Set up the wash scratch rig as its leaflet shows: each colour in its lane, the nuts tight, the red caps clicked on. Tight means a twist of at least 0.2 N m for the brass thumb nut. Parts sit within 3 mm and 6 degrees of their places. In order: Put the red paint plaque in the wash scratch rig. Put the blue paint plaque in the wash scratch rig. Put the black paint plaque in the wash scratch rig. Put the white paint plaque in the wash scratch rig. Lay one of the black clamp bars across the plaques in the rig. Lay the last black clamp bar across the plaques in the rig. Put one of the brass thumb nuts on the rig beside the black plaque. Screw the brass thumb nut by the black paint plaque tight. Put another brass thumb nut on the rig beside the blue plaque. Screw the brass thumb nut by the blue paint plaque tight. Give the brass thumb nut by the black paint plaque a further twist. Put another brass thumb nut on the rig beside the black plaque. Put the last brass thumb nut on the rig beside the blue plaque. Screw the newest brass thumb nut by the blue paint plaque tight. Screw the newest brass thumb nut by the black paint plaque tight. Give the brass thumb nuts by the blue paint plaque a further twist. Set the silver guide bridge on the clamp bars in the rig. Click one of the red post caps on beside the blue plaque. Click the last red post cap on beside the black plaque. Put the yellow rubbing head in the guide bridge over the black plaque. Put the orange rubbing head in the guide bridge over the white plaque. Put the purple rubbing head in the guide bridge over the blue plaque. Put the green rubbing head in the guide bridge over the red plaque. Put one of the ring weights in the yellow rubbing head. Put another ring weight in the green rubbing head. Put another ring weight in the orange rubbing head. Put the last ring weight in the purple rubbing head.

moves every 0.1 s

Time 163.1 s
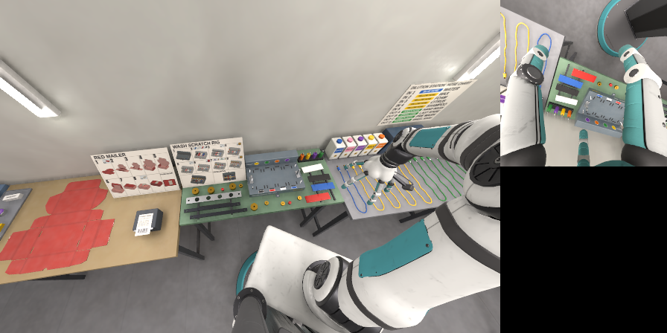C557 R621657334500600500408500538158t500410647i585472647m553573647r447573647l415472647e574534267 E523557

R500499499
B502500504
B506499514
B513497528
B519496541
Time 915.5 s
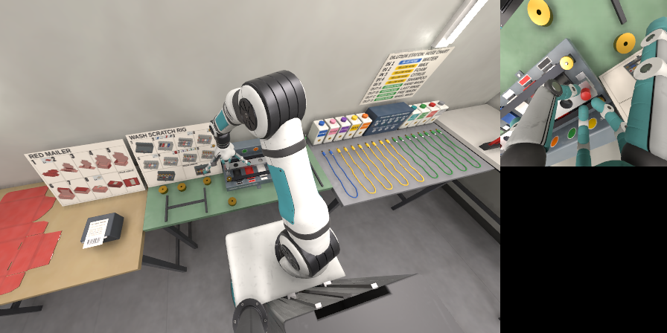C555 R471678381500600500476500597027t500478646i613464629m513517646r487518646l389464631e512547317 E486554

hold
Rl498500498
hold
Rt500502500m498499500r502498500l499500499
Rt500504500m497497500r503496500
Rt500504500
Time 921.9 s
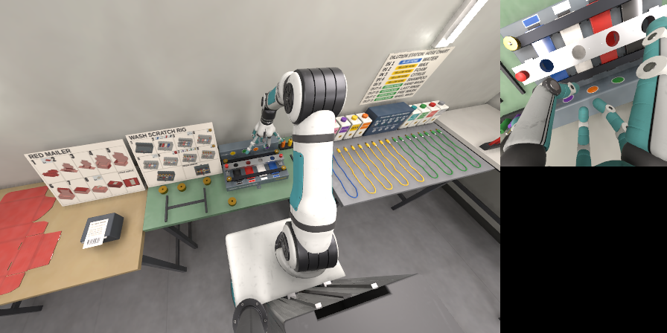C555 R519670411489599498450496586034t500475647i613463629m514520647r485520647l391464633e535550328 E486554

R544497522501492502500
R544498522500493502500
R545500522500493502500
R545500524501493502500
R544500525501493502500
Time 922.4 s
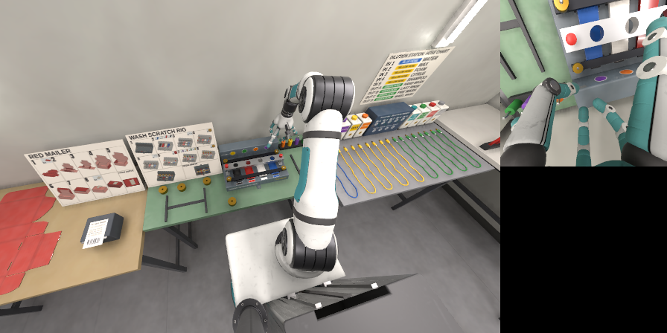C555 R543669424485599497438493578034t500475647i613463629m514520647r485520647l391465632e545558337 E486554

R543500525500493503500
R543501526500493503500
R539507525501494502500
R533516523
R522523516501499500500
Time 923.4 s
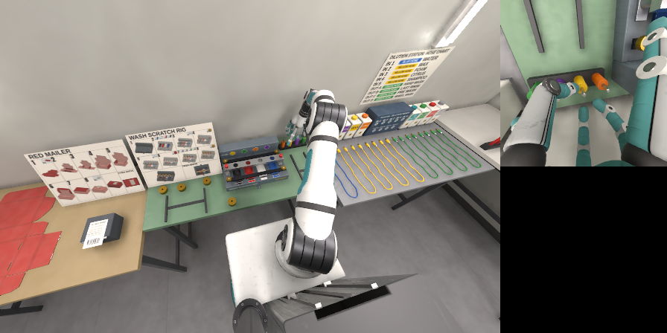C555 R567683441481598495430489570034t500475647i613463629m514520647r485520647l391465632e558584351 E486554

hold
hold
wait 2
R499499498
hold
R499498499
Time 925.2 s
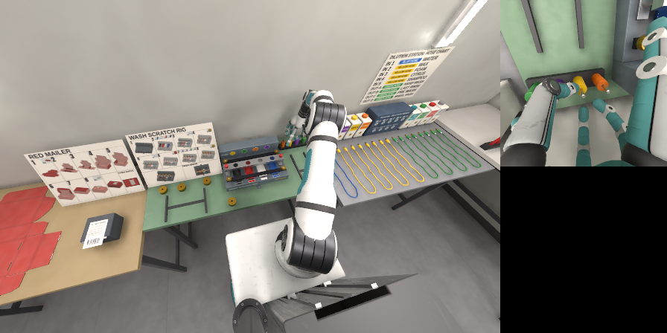C555 R566685441482598495430490570034t500475647i613463629m514520647r485520647l391465632e558584352 E486554

R498506499
R499508499
R499509500
R500508500
R500506500
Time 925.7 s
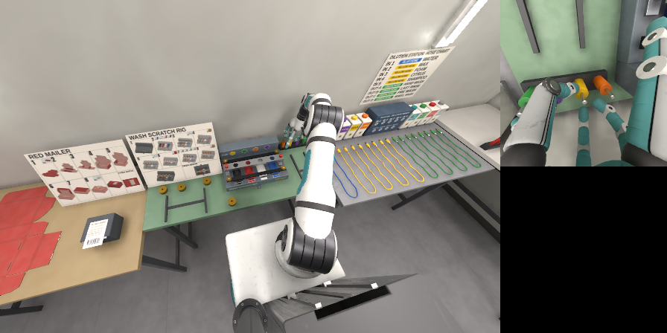C555 R566690441482598495430490570034t500475647i613463629m514520647r485520647l391465632e558586353 E486554

R500504500
hold
R499500499
hold
R500499499
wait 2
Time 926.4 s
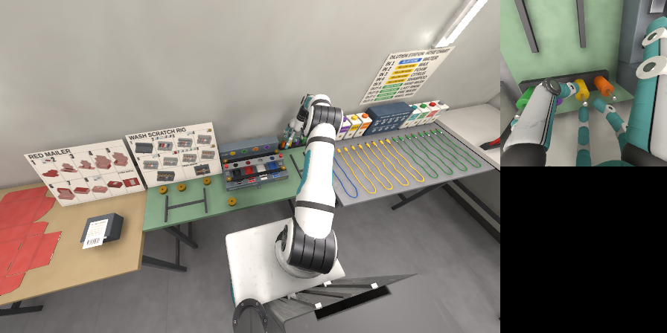C555 R566691441482598495430490570034t500475647i613463629m514520647r485520647l391465632e558587353 E486554

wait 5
R499501498500499500500
R499502498
R499504498
R499505499
R499505499
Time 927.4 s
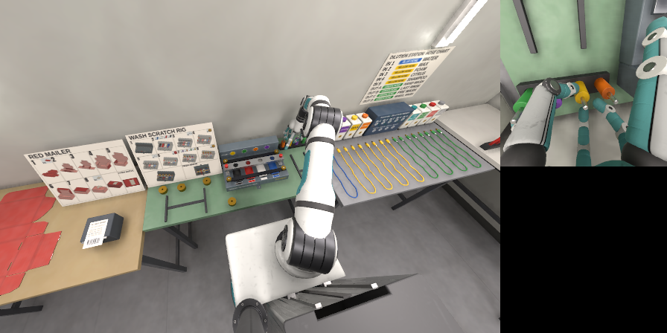C555 R566693441482598495429490570034t500475647i613463629m514520647r485520647l391465632e557588354 E486554

R499504498
R499504498
R499503498
R499502499
R500502499
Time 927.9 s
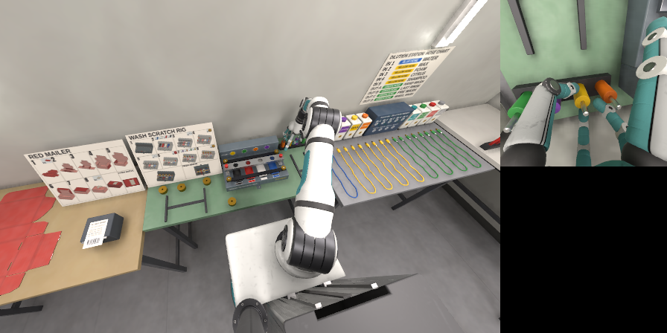C555 R565695441482598495429490570034t500475647i613463629m514520647r485520647l391465632e557589354 E486554

hold
hold
hold
Rt500504500m498497500r502498500
Rt500506500m497495500r503496500
hold
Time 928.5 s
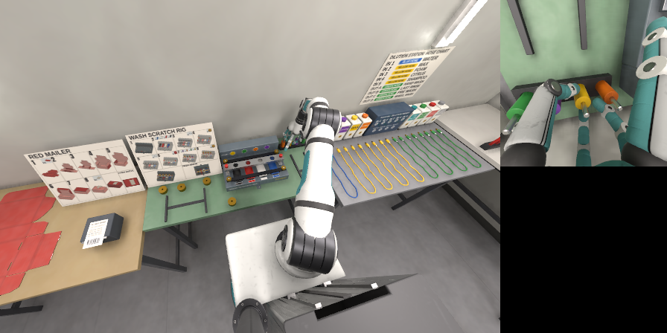C555 R565696441482598495429490570031t500477647i613463629m514519647r486520647l391465632e557590354 E486554

Rt500506500m497495500r503496500
Rt500506500m496495500
Rt500501499m496495499r500500499
Rt500506496i499500501m497496497r503495497l497499497
Rt500511493i494502505m494492494r506491495l500499500
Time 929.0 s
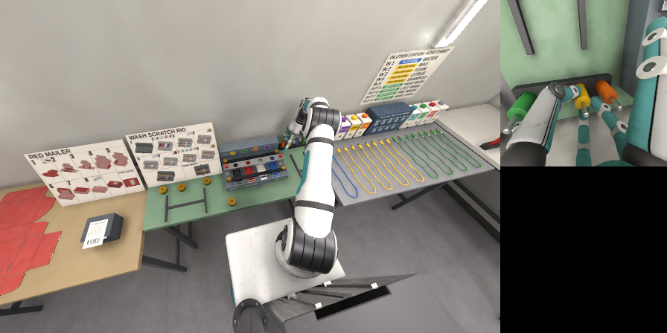C555 R565696441482598495429490570022t500481647i613463629m510514648r487517647l391465632e557590354 E486554

Rt500513493r507491495l504501503
Ri494502505l506502505
Ri494502505l506503505
Ri494502505l506502505
Ri494502504l505502504
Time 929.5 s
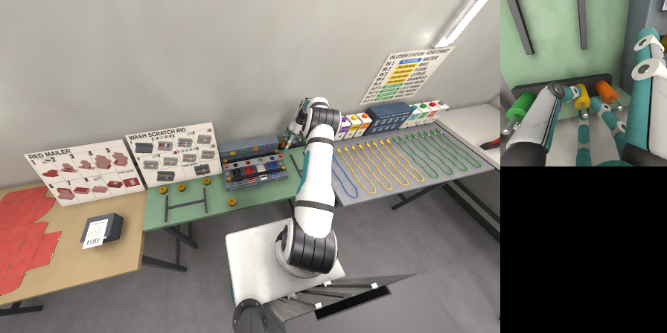C555 R565696441482598495429490570021t500482647i604466636m510514647r488516646l397467638e557590354 E486554

Ri494502504r505491495
Ri494502504
Ri493502504
Ri493502504
R500498499
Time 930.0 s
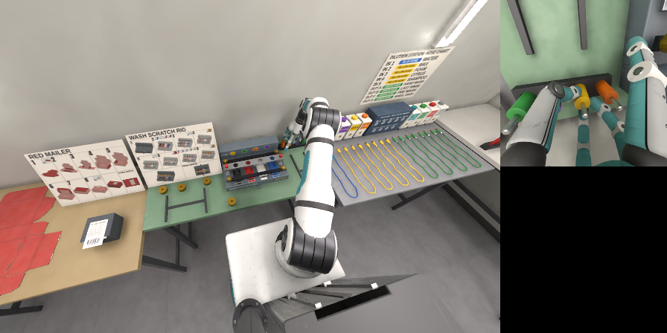C555 R565696441482598495429490570021t500482647i595469642m510514647r488516646l401468640e557590354 E486554

R500497499i495502503
R500496499
R500495499
R500494499
R500494499
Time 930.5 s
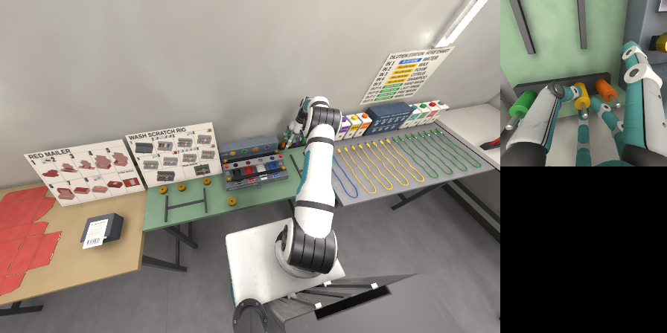C555 R566694441482598495429490570021t500482647i590471645m510514647r488516646l401468640e557589354 E486554

R499494499
R499493499
R499493499
R500493499
R500493499
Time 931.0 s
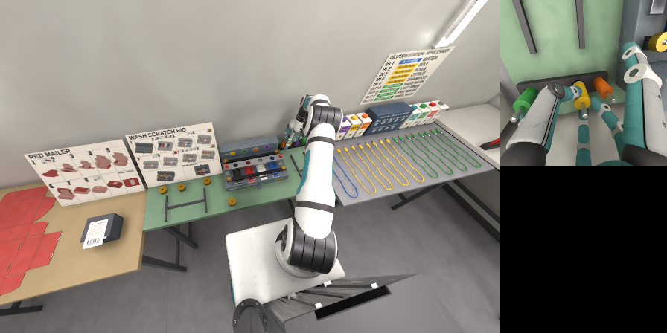C555 R565691441482598495429490570021t500482647i590471645m510514647r488516646l401468640e557587353 E486554

R500493499
R500493499m496492495
R500494499
R500496499
R500497498
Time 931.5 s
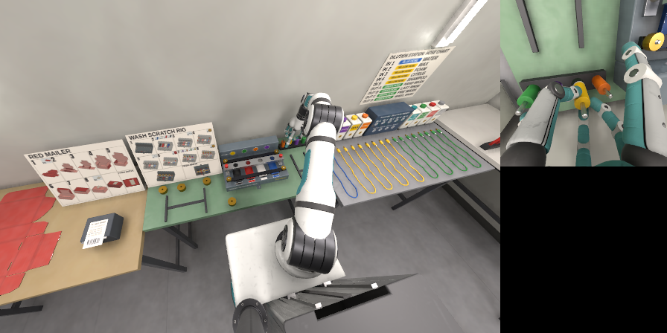C555 R565689441482598495429490570021t500482647i590471645m510513646r488516646l401468640e557586353 E486554

hold
R500499499
hold
hold
hold
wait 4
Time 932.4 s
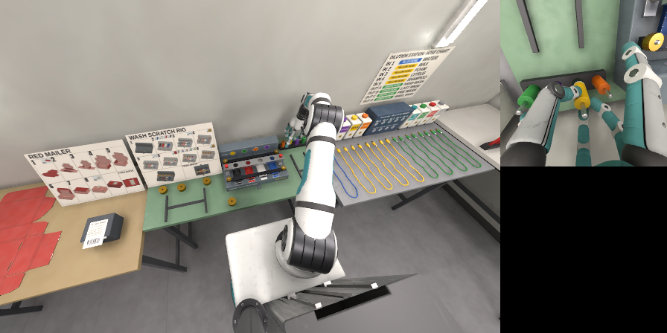C555 R565689441482598495429490570021t500482647i590471645m510513646r488516646l401468640e557586353 E486554

R500491498
R500482498
R500473499
R500467500
R497462497500502500500
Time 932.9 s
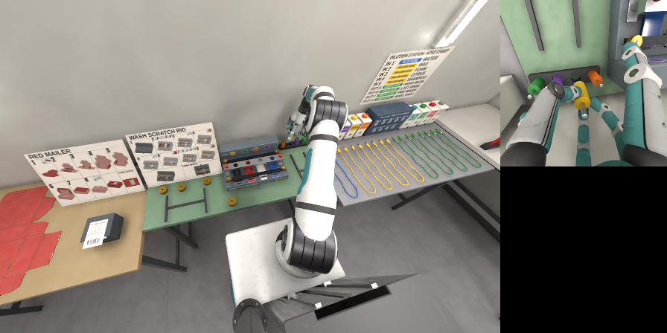C555 R565676441482598496429490570021t500482647i590471645m510513646r488516646l401468640e557581350 E486554

R491460493500504499500
R481465486499509499500
R472474481499513499500
R467484477500513500500t499512494r506490495
R465491475500511500500t499514493m495491495r506489494
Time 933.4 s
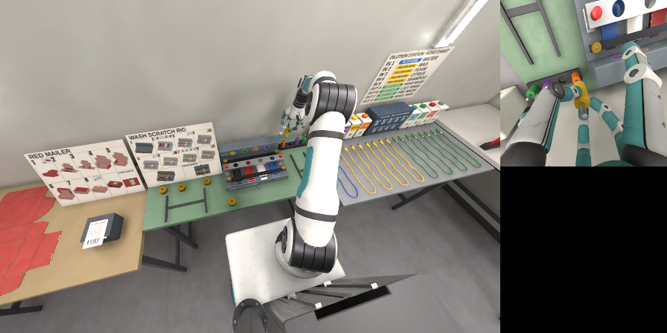C555 R553663432482598499444491582020t500482647i590471645m510513646r488516646l401468640e551563341 E486554

R464495474499511499500t499512494m496492496r506490495
R463497475499511499500t499514493m495491495r506489494
R463498476500511500500t499515492m494490494r507488494
R464498476500511500500t499516491r508488493
R464499475500510500500t499516491
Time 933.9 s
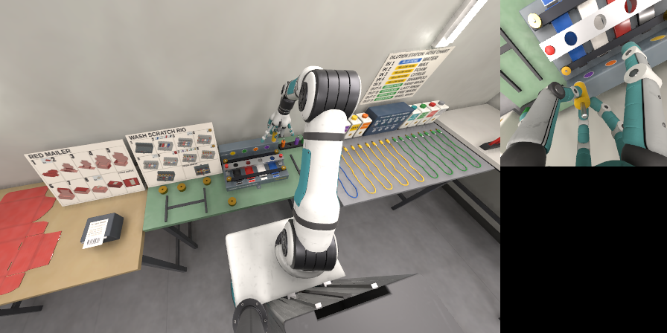C555 R535662421484599502461492592020t500482647i590471645m510513646r488516647l401468640e542551330 E486554

R465500474500510500500t499516491
R464500473499511500500
R463500472499511500500
R462499473500511499500
R463497474500511499500
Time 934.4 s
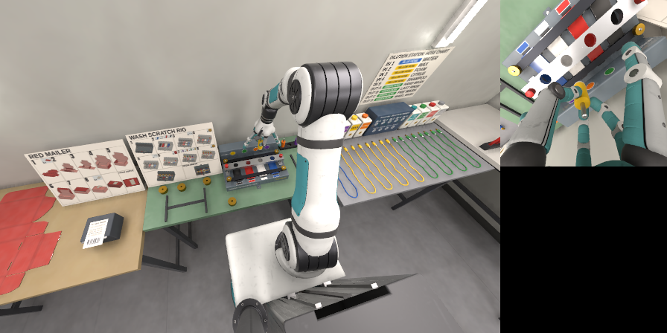C555 R512662405486599505482492598020t500482647i590471645m510513646r488516647l401468640e534543319 E486554

R463497476499510500500
R463498476499510500500t499515491
R463499476500511500500t499515491r507487492
R463500475500511500500t499515491
R463501474500511500500t499515492
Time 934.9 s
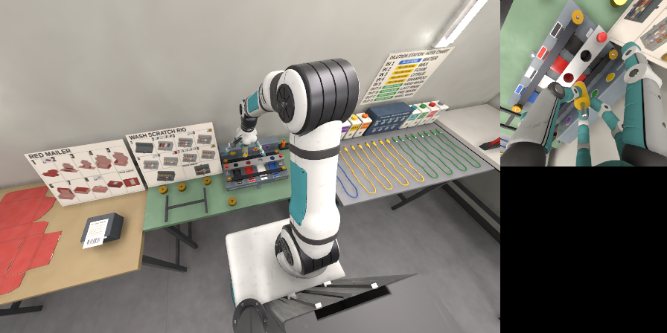C555 R492662392489599507502493600020t500482646i590471645m510513646r488516646l401468640e527539311 E486554

R464503474500511500500t499515492r507487493
R472508478t499515492
R483513486500502500500t499516492
R493513493t499516492
R498510497499500501500t499516492
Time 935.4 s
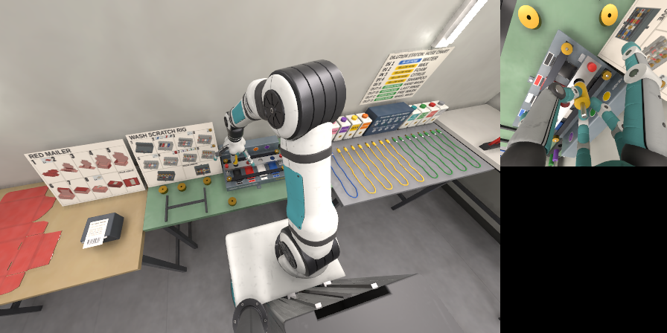C555 R481668384490599508511493599020t500483647i590471645m510513646r488516647l401468640e522539309 E486554

Rt499515491
R501500499t499515491
Rt499516491
Rt499515491
Rt499515491r508487492
Rt498515491
R502499500t498515491
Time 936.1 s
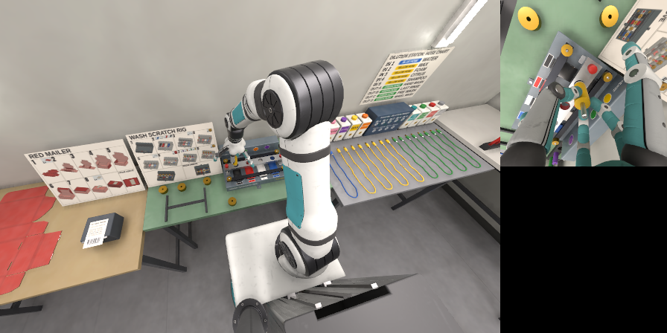C555 R481669384489599507511494599020t500483647i590471645m510513646r488516646l401468640e522540310 E486554

R503499500t498515491
Rt498515491
Rt498515491
Rt498515491
Rt498515491
Rt498515491
Rt498515491
Rt498515492m494491494
Rt498515492
